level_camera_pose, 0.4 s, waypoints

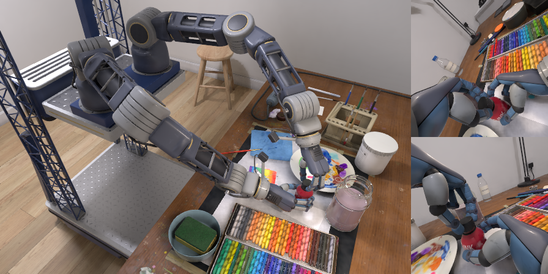R 279 696 531, 85 34 40, 43 -1 -90, 39, tips 13 13 105, 20 64 105, 6 65 105, -9 36 47. L 280 648 532, 0 100 0, -42 0 91, 19, tips 11 -22 104, 20 -53 105, 6 -54 105, -9 -35 47. Camera 734, 0 67 75, 100 1 0
R570674383585534540543499410039t500500500i500500500m500500500r500500500 L570662383500600500458500591019t500500500i500500500m500500500r500500500

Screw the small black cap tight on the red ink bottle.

R570675383585535539542500409024t500536489i498483496m498481494r500499500 L571662383500600500458500591005t505469485i497518493m499517493
